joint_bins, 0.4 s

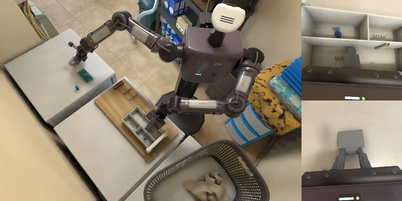R joints 58 124 -119 69 -25 5 -22, -77 -863 27, -15 -51 -84, -96 29 0, 31. L joints 84 -18 -102 78 -48 -27 134, 400 -308 41, 35 -49 -80, -71 -69 11, 0. Torso joints 711. Base. Camera 755 -295 1149, -44 0 -90, -7 100 3

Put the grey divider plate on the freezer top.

133 124 120 125 131 127 130 0 128 128 128 128 128 128 128 0 128 128 128 128
